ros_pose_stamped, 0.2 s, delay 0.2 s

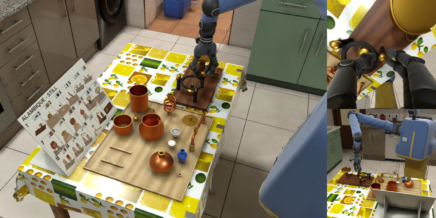R 748 -270 112, 0 0 -100, -41 -91 0, 28, tips 0 -26 177, 15 24 178, -15 25 178. Base. Camera -27 792 1046, 52 -53 -67, -71 -71 0
pose: {position: {x: 0.7483, y: -0.2696, z: 0.1123}, orientation: {x: 0.978, y: -0.209, z: -0.001, w: 0.001}}
gripper: {position: 0.0276}
thumb: {thumb_x: 0.0000, thumb_y: -0.0256, thumb_z: 0.1770}
index: {index_x: 0.0152, index_y: 0.0245, index_z: 0.1783}
middle: {middle_x: -0.0152, middle_y: 0.0247, middle_z: 0.1785}
base: {forward: 0.0000, left: 0.0000, turn_left: 0.000}

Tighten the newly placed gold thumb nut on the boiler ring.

pose: {position: {x: 0.7486, y: -0.2698, z: 0.1109}, orientation: {x: 0.996, y: -0.086, z: -0.002, w: 0.000}}
thumb: {thumb_x: 0.0000, thumb_y: -0.0263, thumb_z: 0.1769}
index: {index_x: 0.0152, index_y: 0.0247, index_z: 0.1782}
middle: {middle_x: -0.0152, middle_y: 0.0246, middle_z: 0.1785}
base: {forward: -0.0001, left: 0.0000, turn_left: 0.000}
